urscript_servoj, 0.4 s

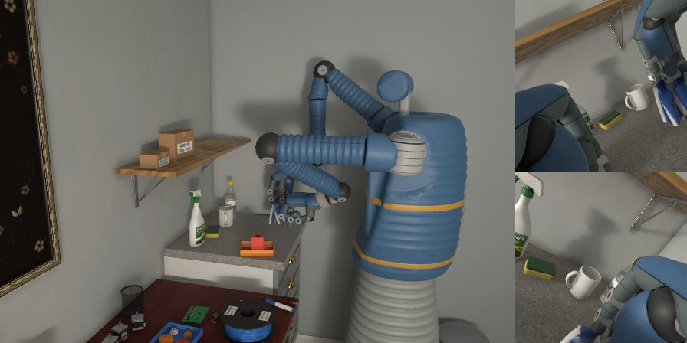R joints 134 9 4 137 16 55 -10, 584 -311 1031, 20 -4 -98, 95 -23 21, 0, tips 28 67 195, 37 91 199, 7 85 197, -22 85 194. L joints 94 3 52 134 15 99 -41, 472 -77 1002, 37 -19 -91, -91 12 -40, 0, tips 36 -69 129, 32 -76 198, 11 -70 120, -18 -65 107. Torso joints 409. Camera 128 1709 1637, 26 -94 -21, -96 -27 0
servoj([2.3388, 0.1616, 0.0752, 2.3973, 0.2860, 0.9569, -0.1792]) # right
rq_move(255) # right
set_thumb([0.028, 0.067, 0.195]) # right
set_index([0.037, 0.091, 0.199]) # right
set_middle([0.007, 0.085, 0.197]) # right
set_ring([-0.022, 0.085, 0.194]) # right
servoj([1.6344, 0.0600, 0.9049, 2.3365, 0.2539, 1.7340, -0.7153]) # left
rq_move(255) # left
set_thumb([0.036, -0.069, 0.129]) # left
set_index([0.032, -0.076, 0.198]) # left
set_middle([0.011, -0.070, 0.120]) # left
set_ring([-0.018, -0.065, 0.107]) # left
set_torso([0.409])

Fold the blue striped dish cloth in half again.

servoj([2.3357, 0.2466, 0.0025, 2.4540, 0.0288, 1.0137, -0.2163]) # right
set_thumb([0.030, 0.083, 0.189]) # right
set_index([0.036, 0.076, 0.194]) # right
set_middle([0.008, 0.083, 0.197]) # right
servoj([1.6345, 0.0600, 0.9051, 2.3363, 0.2548, 1.7343, -0.7156]) # left
set_thumb([0.037, -0.070, 0.128]) # left
set_index([0.031, -0.077, 0.198]) # left
set_middle([0.010, -0.070, 0.119]) # left
set_ring([-0.019, -0.064, 0.107]) # left
